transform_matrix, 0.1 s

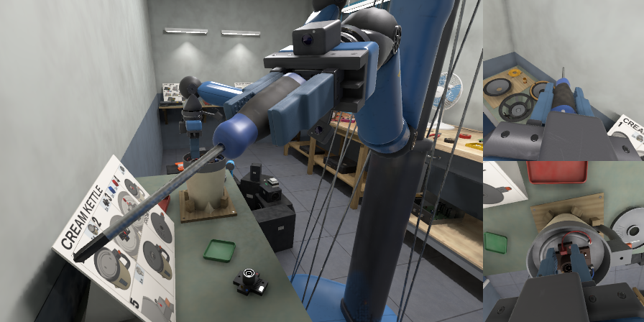R 550 -130 218, 0 0 -100, 15 -99 0, 25. L 444 542 470, 71 64 -31, 67 -74 0, 33. Base. Camera 480 739 507, -10 -93 -35, -99 11 1
right matrix: 0.989 0.151 0.000 0.550 0.151 -0.989 0.000 -0.130 0.000 0.000 -1.000 0.218; gripper: 0.025
left matrix: 0.225 0.670 0.708 0.444 0.209 -0.743 0.636 0.542 0.952 0.005 -0.307 0.470; gripper: 0.033
base: 0.000 0.000 0.000

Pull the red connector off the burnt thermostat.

right matrix: 0.989 0.151 0.000 0.550 0.151 -0.989 0.000 -0.130 0.000 0.000 -1.000 0.216
left matrix: 0.224 0.670 0.708 0.444 0.208 -0.743 0.637 0.542 0.952 0.005 -0.306 0.470; gripper: 0.000
